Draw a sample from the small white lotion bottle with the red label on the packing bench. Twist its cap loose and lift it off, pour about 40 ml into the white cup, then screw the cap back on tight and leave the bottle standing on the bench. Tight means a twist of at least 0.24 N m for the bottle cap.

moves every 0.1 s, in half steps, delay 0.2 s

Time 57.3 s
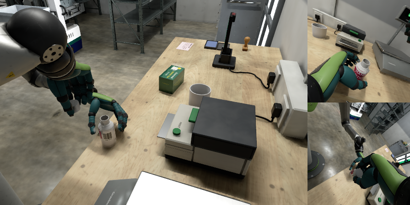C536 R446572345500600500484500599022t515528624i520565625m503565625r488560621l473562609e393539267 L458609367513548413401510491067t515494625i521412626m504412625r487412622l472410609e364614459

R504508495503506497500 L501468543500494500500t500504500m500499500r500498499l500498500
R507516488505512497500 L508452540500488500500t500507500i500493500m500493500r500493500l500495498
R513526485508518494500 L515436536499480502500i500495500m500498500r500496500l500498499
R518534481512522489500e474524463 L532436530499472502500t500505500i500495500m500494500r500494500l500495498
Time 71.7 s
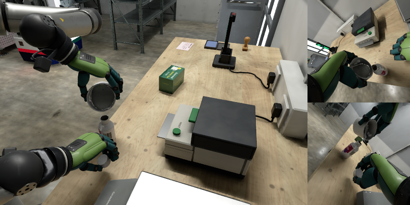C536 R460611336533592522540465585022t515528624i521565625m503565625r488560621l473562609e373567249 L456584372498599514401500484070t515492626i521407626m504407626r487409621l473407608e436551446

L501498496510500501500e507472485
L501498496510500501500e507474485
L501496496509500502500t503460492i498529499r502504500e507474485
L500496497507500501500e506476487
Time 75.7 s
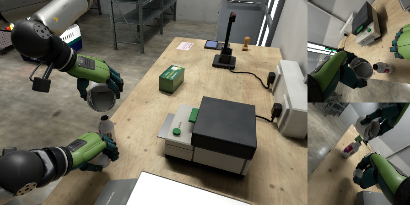C536 R460611336533592522540465585022t515528624i520565625m505565625r488560621l473562609e373567249 L457583370495594534401500484070t515492626i520407626m504407626r487409622l473407608e439525434

L500500497504500501500e499482489
Li499529498r500505501e497478487
L500498497503500500500
Le498488493
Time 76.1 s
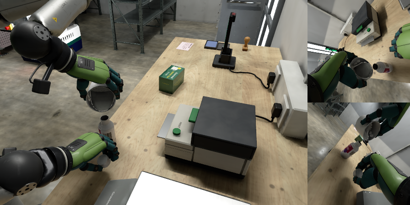C536 R460611336533592522540465585022t515528624i520565625m505565625r488560621l473562609e373567249 L457583370494593537401500484070t514492626i521407626m504407626r487409621l473407608e439520432

hold
hold
hold
hold
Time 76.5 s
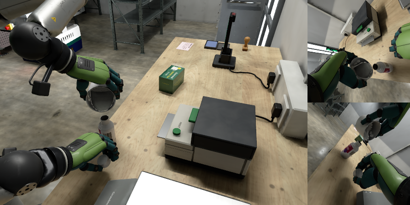C536 R460611336533592522540465585022t515528624i520565625m505565625r488560621l473562609e373567249 L457582370494593537401500484070t514492625i521408626m504407626r487409622l473407608e439519431

hold
hold
hold
hold
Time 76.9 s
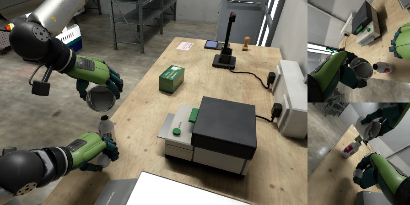C536 R460611336533592522540465585022t515528624i520565625m505565625r488560621l473562609e373567249 L457583369494593537401500484070t514492625i521408626m504407626r487409622l473407608e439519431

hold
hold
R503502503503504497500
R506502508505508494500 L500498500e497486495
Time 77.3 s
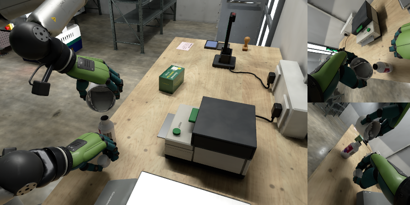C536 R460611336533592522540465585022t515528624i520565625m505565625r488560621l473562609e373567249 L457583369494593537401500484070t514492625i521408626m504407626r487409622l473407608e439519431

R510502513508512491500 L500498500503500500500
R514502517510516488500 Lt503460492e496480492
R516502521514520486500 L500500500502500501500e495478493
R516498524517520483500 Le495480493
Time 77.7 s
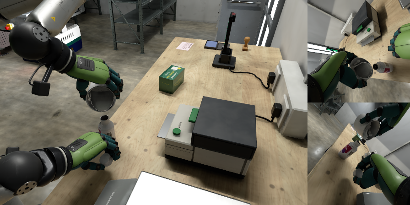C536 R462612338539589524544459580022t515528624i520565625m505565625r488560621l473562609e373570250 L457582370494592538401501484070t514492625i521408626m504407626r487409622l473407608e438516430

R516500524517520483500t504531488m500492497 L501498498503500500500e496482492
R518500523514522483500t505535485i500476490m500491496 Le496484489
R517502520513522485500t505539482i500474488m500489495
R517502517513520485500t505540481i499473488 L498500499502500501500
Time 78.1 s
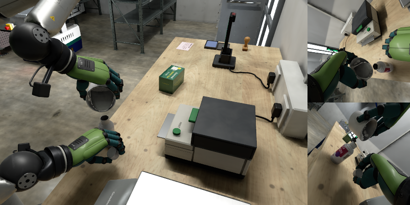C536 R466611344553580527550445567022t515528624i520565625m504565625r488560621l473562609e367588258 L457582369494592540401501484070t514492625i521408626m504407626r487409622l473407608e437512428

R514504512510514488500 L501500498
R508502506506510492500t506539481m501488495
Rt508536484i494477490
R500500503t509529489i493481492m500489496
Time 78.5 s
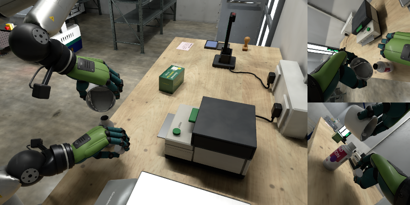C536 R470611347563573526552435555020t512529624i526562625m504566625r488560621l473562609e361602268 L457582369493591540401500484070t514492625i521408626m504407626r487409622l473407608e437512428

Rt509527490i494482492m500490496
hold
Rm500492497 Lt504460492
hold
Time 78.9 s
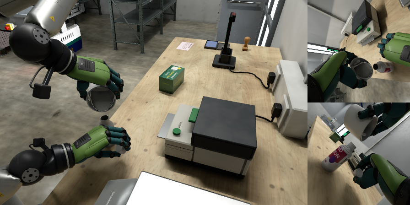C536 R470611347564572526552434554022t517528624i520565625m504565625r488560621l473562609e361603269 L457582369493591540401500484070t514492625i521408626m504407626r487409622l473407608e437512428

Rt501528490i500478492m501494498 L498500499503500500500
L500500497
L500498497504500501500
Rt500528489 L501498498504500501500
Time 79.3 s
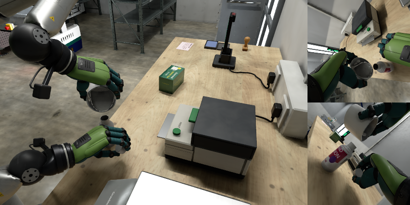C536 R470611347564572526552434554022t518528624i520565625m503564624r488560621l473562609e361603269 L457582369494591541401500484070t515492626i521408626m504408626r487409622l473407608e438512427

Le496486489
L500500500503500500500
L498498499
hold
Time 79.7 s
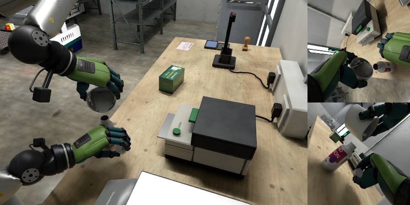C536 R470611347564572526552434554022t516528624i520565625m504565625r488560621l473562609e361603269 L457582369493590543401500484070t515492626i521408626m504408626r487409622l473407608e437510425

hold
hold
hold
hold
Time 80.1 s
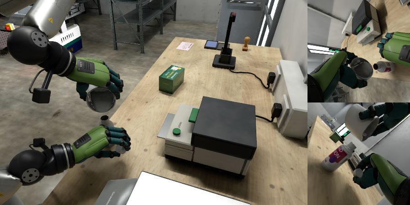C536 R470611347564572526552434554022t516528624i520565625m504565625r488560621l473562609e361603269 L457582369493590544401501484070t515492626i521408626m504408626r487409622l473407608e437510425

hold
hold
hold
Lt501460492r501504500
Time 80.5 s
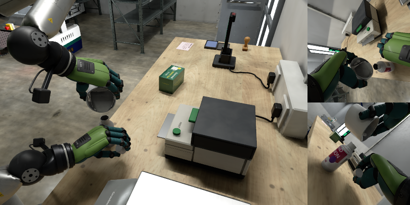C536 R470611347564572526552434554022t516528624i520565625m504565625r488560621l473562609e361603269 L457582369493590544401501484070t515492626i521408626m504408626r487409622l473407608e437510425

Rt501528489i500479492m501492497
hold
hold
hold
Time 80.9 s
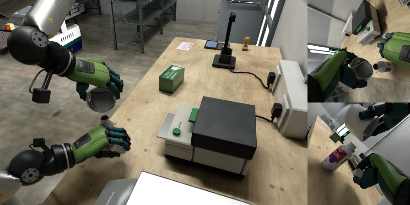C536 R470611347564572526552434554022t515529624i521565625m504565625r488560621l473562609e361603269 L457582369493590544401501484070t515492625i521408626m504408626r488409622l473407608e437510425

hold
hold
Rt504527490
hold
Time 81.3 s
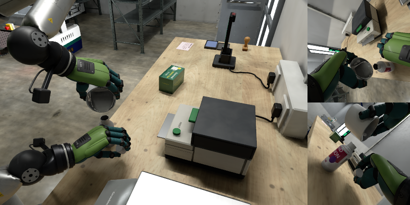C536 R470611347564572526552434554022t513529624i521565625m504566625r488560621l473562609e361603269 L457582369493590544401501484070t515492625i521408626m504408626r488409622l473407608e437510425

L499496502
L499494504
L499494504
L499494504
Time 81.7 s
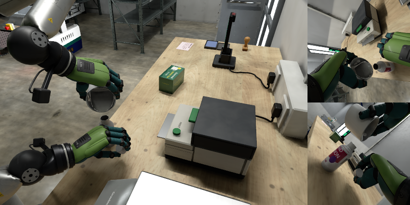C536 R470611347564572526552434554022t513529624i521565625m504566625r488560621l473562609e361603269 L457582369493590544401501484070t515492625i521408626m504408626r488409622l473407608e437510425

hold
Rt505527490
hold
hold
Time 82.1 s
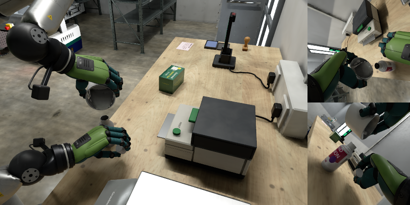C536 R470611347564572526552434554022t514529624i521565625m504566625r488560621l473562609e361603269 L457581370493590544401501484070t515492625i521408626m504408626r488409622l473407608e437509426

L500498500502500501500
L500498497504500501500
hold
L498500499503500500500
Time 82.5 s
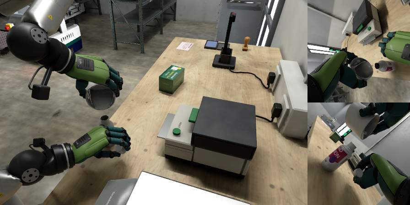C536 R470611347564572526552434554022t515529624i521565625m504566625r488560621l473562609e361603269 L457581370493589545401500484070t515492625i521408626m504408626r488409622l473407608e437509425

L500500500
hold
hold
hold
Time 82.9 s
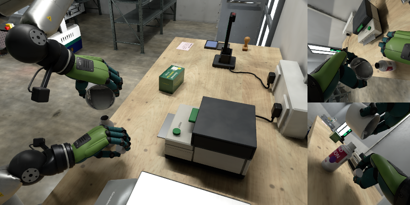C536 R470611347564572526552434554022t515529624i521565625m504566625r488560621l473562609e361603269 L457581370493588546401501484070t515492625i521408626m504408626r488409622l473407608e437509424

hold
hold
hold
hold
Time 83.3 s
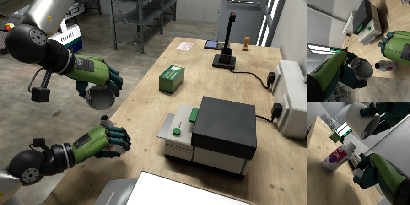C536 R470611347564572526552434554022t515529624i521565625m504566625r488560621l473562609e361603269 L457581370493588546401501484070t515492625i521408626m504408626r488409622l473407608e437509424

hold
hold
hold
hold
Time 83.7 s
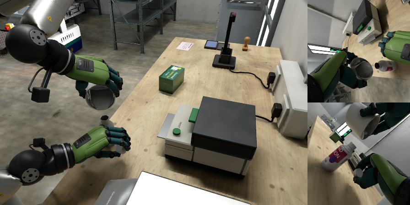C536 R470611347564572526552434554022t515529624i521565625m504566625r488560621l473562609e361603269 L457581370493588546401501484070t515492625i521408626m504408626r488409622l473407608e437509424

hold
hold
Rt505528490
hold
